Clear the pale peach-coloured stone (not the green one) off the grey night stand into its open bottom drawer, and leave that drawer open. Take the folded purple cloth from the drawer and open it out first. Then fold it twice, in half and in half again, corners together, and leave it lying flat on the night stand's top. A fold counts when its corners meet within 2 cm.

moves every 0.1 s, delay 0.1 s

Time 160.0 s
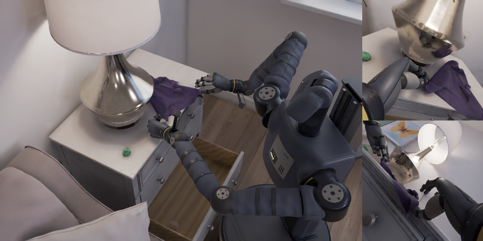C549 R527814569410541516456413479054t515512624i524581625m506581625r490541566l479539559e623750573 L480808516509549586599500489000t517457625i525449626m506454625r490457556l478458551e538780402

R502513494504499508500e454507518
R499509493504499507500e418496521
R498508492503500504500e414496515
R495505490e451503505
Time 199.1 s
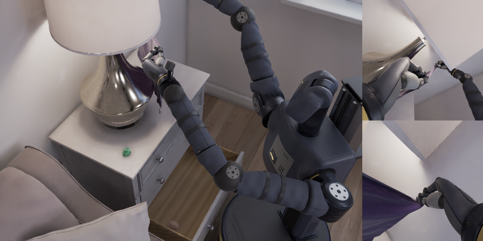C549 R453716601453586519412453497000t515544625i525548625m507552627r490543556l478542551e561710557 L483717517524500597597500476000t517456625i525449626m506454625r490457556l478458551e539748404

R501500500500500499500 L500501495e499504497
hold
hold
L500500498
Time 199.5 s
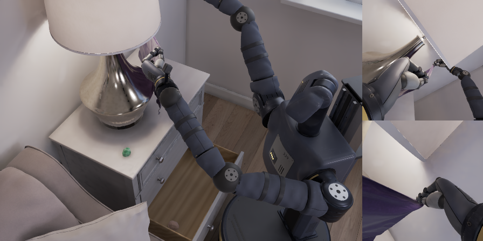C549 R454716601455587518411454497000t515544625i525548625m507552627r490543556l478542551e561710556 L483717515529500596596501471000t517456625i525448626m506454625r490457556l478458551e538750404

hold
R501501501
hold
hold
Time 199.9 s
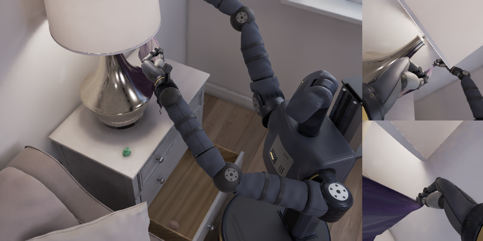C549 R454716601455587517411454497000t515544625i525548625m507552627r490543556l478542551e561709556 L483717515529500596596501471000t517456625i525449626m506454625r490457556l478458551e538750404

hold
hold
hold
hold
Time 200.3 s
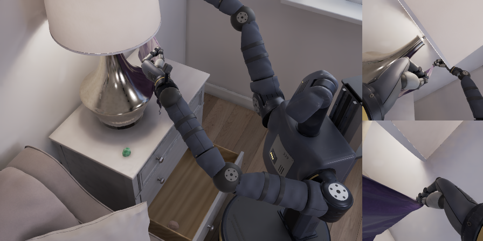C549 R454716601455587517411454497000t515544625i525548625m507552627r490543556l478542551e561709556 L483717515529500596596501471000t517456625i525449626m506454625r490457556l478458551e538750404

hold
hold
hold
hold
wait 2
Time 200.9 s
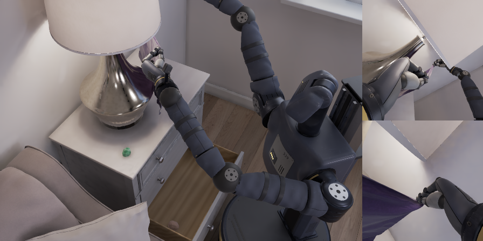C549 R454716601455587517411454497000t515544625i525548625m507552627r490543556l478542551e561709556 L483717515529500596596501471000t517456625i525449626m506454625r490457556l478458551e538750404

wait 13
R498501501 L498501498500499500500
R496503500500501499500 L496502498499497500500
R494506500 L493504498499494500500e502483493
R493508500499500498500 L492506499499491500500e506472489
R494511501498500498500 L495509500498489500500
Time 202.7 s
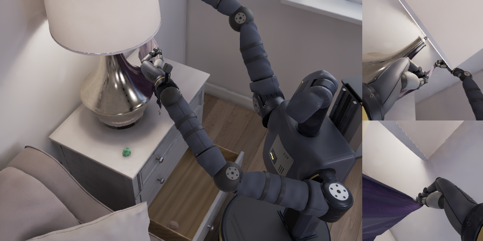C549 R452717600456588518411455498000t515544625i525548625m507552627r490543556l478542551e559710556 L481718516524501597597501476000t517456625i525449626m506454625r490457556l478458551e539746403

R494514504498500498500 L498513503498488500500
R499514506498499498500 L500514502499492501500
R508512507498499498500 L506513503500499501500
R515511508498499498500 L514513506499504500500
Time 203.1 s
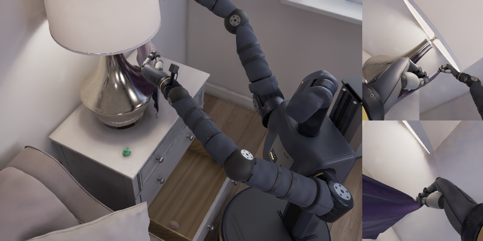C549 R451723602459590514409458499000t515544625i525548625m507552627r490543556l478542551e556713557 L479723517509503600600501491000t517457625i525449626m506454625r490457556l478458551e545729402

R522511509498499497500 L521511507499506501500
R526511510498499497500 L525511509499506501500
R525512510497498497500 L524513509499507501500
R522515509497498497500 L521514508499508501500
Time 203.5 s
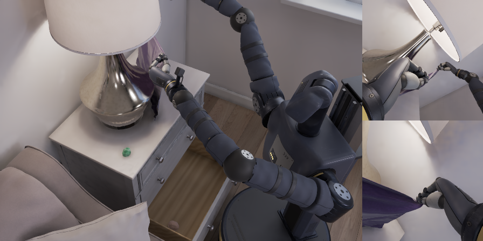C549 R459728605462592511408462499000t515544625i525548625m507552627r490543556l478542551e563713561 L488728520517504599599502483000t517457625i525449626m506454625r490457556l478458551e545729401

R519517508497498497500 L517516506499509501500
R518517507497498497500 L516517505499509501500
R518517507497498497500 L517517505499507500500
R518518507497498497500 L518517506499505499500
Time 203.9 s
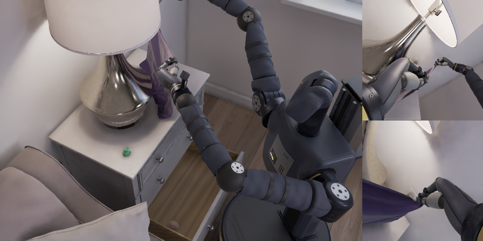C549 R468735609465594505406465498000t515544625i525548625m507552627r490543556l478542551e570716565 L496735524529506596596503471000t517456625i525449626m506454625r490457556l478458551e539743399

R518518507497499497500 L518517506499503498500
R518518507497499497500 L517518505498503498500
R518518506497498497500 L517518504498504499500
R517518506497498497500 L517518505499504499500
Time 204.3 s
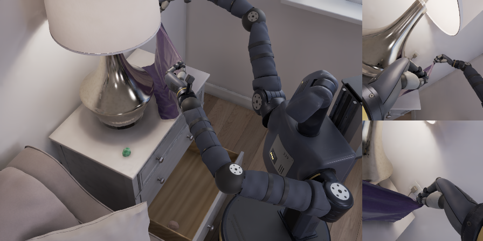C549 R476743612469595500405469497000t515544625i525548625m507552627r490543556l478542551e575719568 L504743526534507594594500466000t517456625i525449626m506454625r490457556l478458551e539743399

R517518507497498497500 L517518506498503498500
R517518507497498497500e509512508 L518518506498503498500
R517518507497498497500 L518518505498504499500
R517519506497498497500 L517518505498504498500
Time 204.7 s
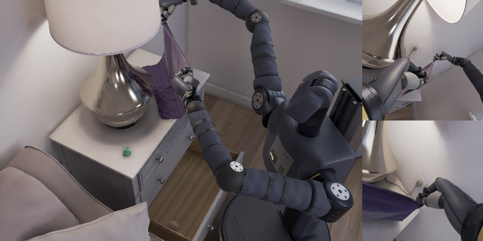C549 R483751614473596494404472496000t515544625i525548625m507552627r490543556l478542551e580724572 L512752529539508592592497461000t517456625i525449626m506454625r490457556l478458551e540742400

R517518506497499497500 L516518505498504498500
R518518506497499497500 L517518506498503499500
R517518506497498497500 L517517506498503498500
R516516506498498497500 L516516505499503498500
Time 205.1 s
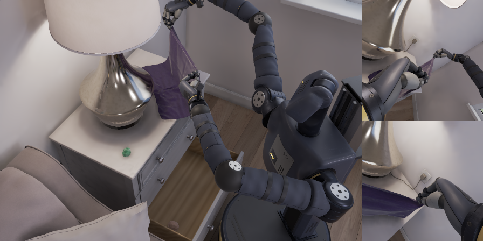C549 R491759617477597489403476495000t515544625i525548625m507552627r490543556l478542551e584728574 L519760532544510589590494456000t517456625i525449626m506454625r490457556l478458551e540743402

R513514505498499498500 L513514504499503499500
R510510503499499498500 L510510502
R506506502499499499500 L507506501499502499500e498508500
R503503502 L503503501e497511498
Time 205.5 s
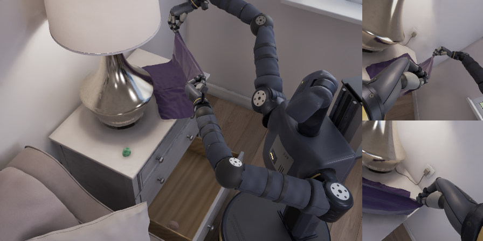C549 R497766619480597486402479493000t515544625i525548625m507552627r490543556l478542551e586730576 L525766534548511587588491453000t517456625i525449626m506454625r490457556l478458551e540743404

L500501499500500500500e499504498
hold
R501499499
hold
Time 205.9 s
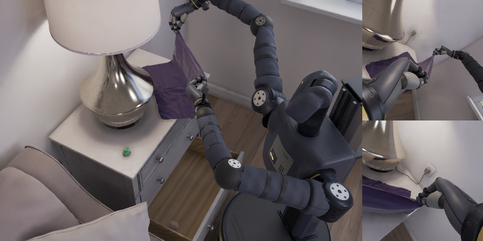C549 R497767619480597485402479493000t515544625i525548625m507552627r490543556l478542551e586731576 L526767534548511587587490452000t517456625i525449626m506454625r490457556l478458551e539745404

hold
L500500500
hold
hold
hold
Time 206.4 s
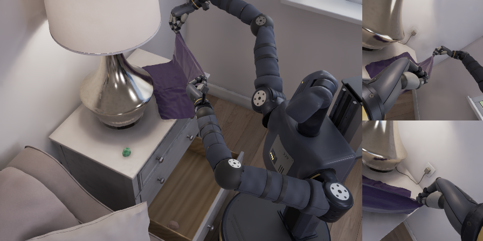C549 R498767619480597485402479493000t515544625i525548625m507552627r490543556l478542551e586731576 L526767534548511587587491452000t517456625i525449626m506454625r490457556l478458551e539745404

R500500500
hold
hold
R498501499 L498501499
R496502498500500499500 L496502498501499500500
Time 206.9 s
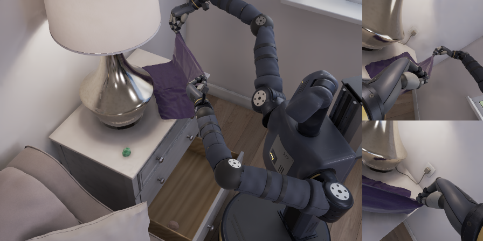C549 R498767619480597485402479493000t515544625i525548625m507552627r490543556l478542551e586731576 L526767534548511587587491452000t517456625i525449626m506454625r490457556l478458551e539745404

R491504496 L492504496502498500500e498507496
R488506495 L489507496503497500500e496516496
R484508494500500499500 L485510495504496499500e496520495
R481510494 L482512495504496499500e496523497
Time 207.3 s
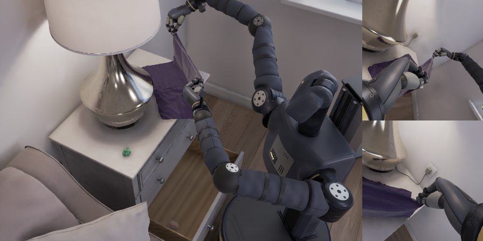C549 R493769617481597485402480493000t515544625i525548625m507552627r490543556l478542551e584731576 L522769533545508589589492455000t517456625i525449626m506454625r490457556l478458551e538749403

R480512494500499499500 L481513495503495501500e497522496
R480513494500499499500 L482514494501495502500e498518496
R481514494500500499500 L482515495500495502500e499516497
R482514495500500499500 L481514495500495502500e499519498
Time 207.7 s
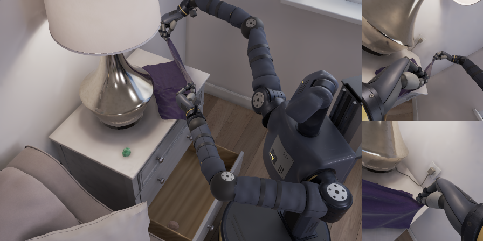C549 R484775615484597485402482492000t515544625i525548625m507552627r490543556l478542551e577734576 L513775531539506592592495462000t517456625i525449626m506454625r490457556l478458551e537759402

R482515495500499499500 L483514495500496503500
R482515496 L483515495500496503500
R485514497 L486514496500496502500e500518501
R489511498500500499500 L489511497500497501500e501515499
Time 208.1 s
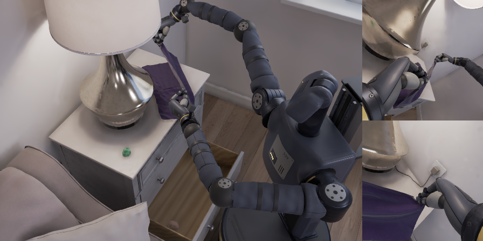C549 R477781613485598485402484491000t515544625i525548625m507552627r490543556l478542551e569738577 L505782529532507594595499468000t517456625i525449626m506454625r490457556l478458551e537767401

R492507498 L493508498500498501500
R495504499 L496504499500498501500
L498502499
R500500500
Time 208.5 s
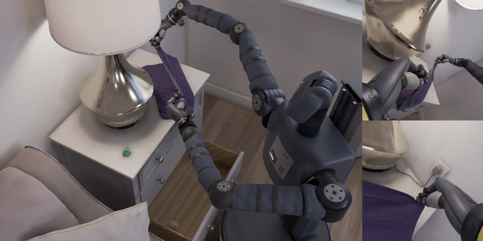C549 R473784613486598485402485491000t515544625i525548625m507552627r490543556l478542551e565741576 L502785528529507595596500471000t517456625i525449626m506454625r490457556l478458551e537771401

hold
hold
hold
R500500500500499500500
hold
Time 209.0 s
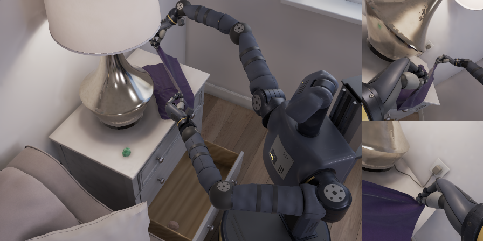C549 R473785613486598485402485491000t515544625i525547625m507552627r490543556l478542551e565741576 L502785528529508595596500471000t517456625i525449626m506454625r490457556l478458551e537771401

hold
R501499500
hold
hold
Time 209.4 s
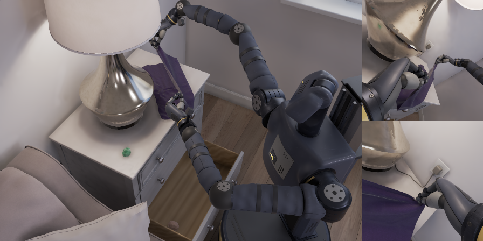C549 R473785613486598485402485491000t515544625i525547625m507552627r490543556l478542551e565741576 L502785528529508595596500471000t517456625i525449626m506454625r490457556l478458551e537771401

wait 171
R500500499
R498501499 L499501500
R496502499 L497503499500500501500
R493506498501499499500 L494505498499500502500
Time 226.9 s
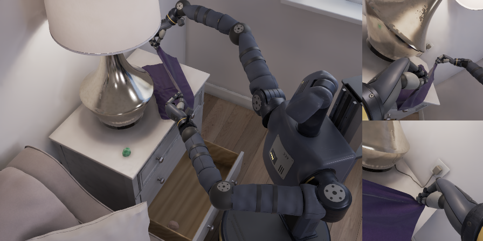C549 R473785612486598485402485491000t515544625i525547625m507552627r490543556l478542551e565741576 L502785528529508595596500471000t517456625i525449626m506454625r490457556l478458551e537772401

R490508497 L491507498499499503500
R489510497500499499500 L489510497498499506500
R488512497500499499500 L489512497497499509500
R488514497500500499500 L489512497497498512500
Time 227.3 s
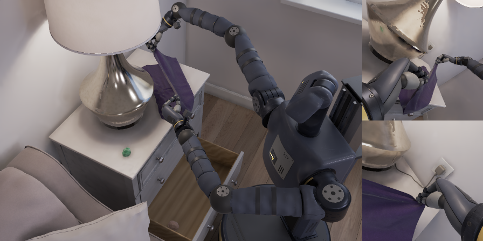C549 R469789611488598485402486489000t515544625i525547625m507552627r490543556l478542551e560744576 L497789527527512595596506472000t517457625i525449626m506454625r490457556l478458551e538778402

R488513497500500499500 L489512497496498514500
R489513497500500499500 L490513497494499514500
R490514497500500499500 L491512497493499513500
R491512498500500499500 L492510498493499511500
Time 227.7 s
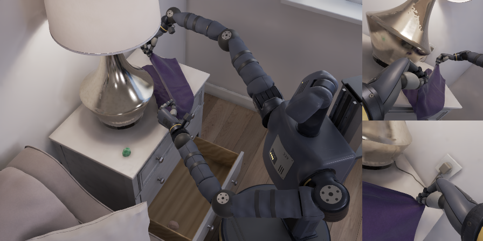C549 R464795610490598485401489489000t515544625i525547625m507552627r490543556l478542551e553747574 L492796526522525594593523473000t517457625i525449626m506454625r490457556l478458551e540788403

R493509498 L494509499493500508500
R495506498 L496506499495500505500
R497503499 L498503499497500504500
R499501500 L499501499
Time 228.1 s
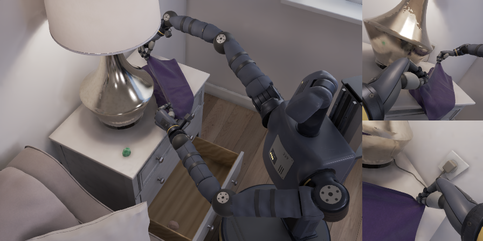C549 R461799609491598485401489489000t515544625i525547625m507552627r490543556l478542551e549749572 L490799525518535592590531470000t517457625i525449626m506454625r490457556l478458551e540788404

hold
hold
hold
R501500499500500499500
hold
